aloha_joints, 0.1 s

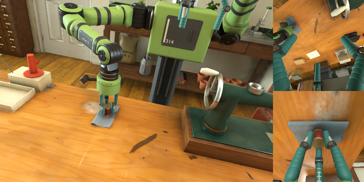R joints 87 56 -98 113 84 -81 -61, 433 -233 32, 0 0 -100, -88 -47 0, 28. L joints 140 -5 -124 49 -30 101 -136, 477 -15 392, 0 0 -100, 0 100 0, 102. Torso joints 628. Camera 954 -86 472, -84 -7 -53, -17 98 13
[2.449, -0.093, -2.172, 0.854, -0.517, 1.758, -2.377, 1.00, 1.513, 0.978, -1.719, 1.969, 1.463, -1.406, -1.062, 0.27, 0.628]

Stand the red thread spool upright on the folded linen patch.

[2.449, -0.093, -2.172, 0.854, -0.517, 1.758, -2.377, 1.00, 1.505, 0.975, -1.721, 1.964, 1.455, -1.399, -1.062, 0.18, 0.628]
